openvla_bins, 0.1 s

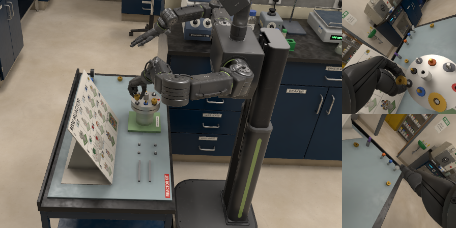R -119 -332 2094, -8 81 58, -100 -4 -9, 24, tips 46 87 62, 23 120 82, 4 127 89, -15 122 82, -33 103 72. L -145 -80 1767, -9 81 57, 88 33 -33, 18, tips 11 -23 104, 21 -51 105, 6 -55 105, -9 -36 47, -18 -35 43. Base. Camera 1146, 8 -82 -57

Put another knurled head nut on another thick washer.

128 128 128 128 128 128 73 128 128 128 128 128 128 128 128 128 128 128 128 128 128 128 128 128 129 128 128 128 11 128 128 128 128 128 128 128 128 128 128 128 128 128 128 128 128 128 128
